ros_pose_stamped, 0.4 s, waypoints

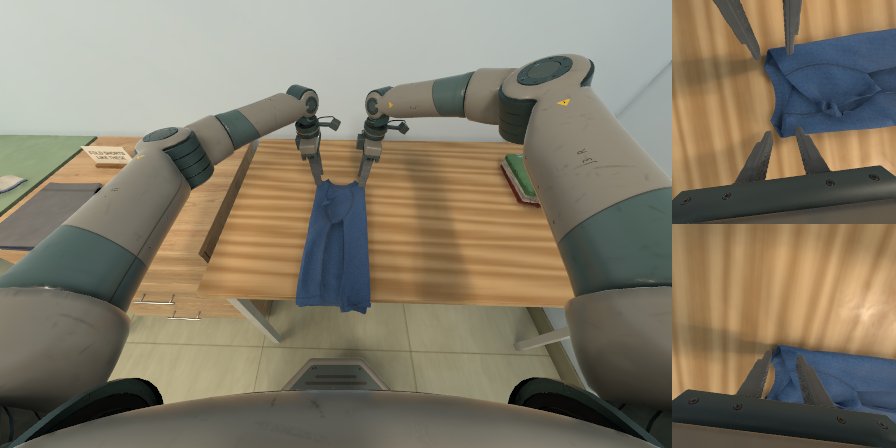R 750 -93 48, 0 12 -99, -100 5 0, 45. L 760 59 48, 1 -12 -99, -100 5 -1, 42. Base. Head 0 52. Camera 133 0 574, 62 0 -79, 0 -100 0
right_pose: {position: {x: 0.7503, y: -0.0930, z: 0.0478}, orientation: {x: -0.688, y: 0.723, z: 0.041, w: 0.041}}
right_gripper: {position: 0.0448}
left_pose: {position: {x: 0.7605, y: 0.0595, z: 0.0484}, orientation: {x: 0.688, y: -0.723, z: 0.046, w: 0.038}}
left_gripper: {position: 0.0421}
base: {forward: 0.0000, left: 0.0000, turn_left: 0.000}
head: {pan: -0.001, tilt: 0.901}

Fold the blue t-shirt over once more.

right_pose: {position: {x: 0.7593, y: -0.0911, z: 0.0217}, orientation: {x: -0.687, y: 0.723, z: 0.070, w: 0.007}}
left_pose: {position: {x: 0.7686, y: 0.0572, z: 0.0221}, orientation: {x: 0.690, y: -0.721, z: 0.010, w: 0.065}}
base: {forward: -0.0005, left: 0.0000, turn_left: 0.000}
head: {pan: -0.004, tilt: 0.899}
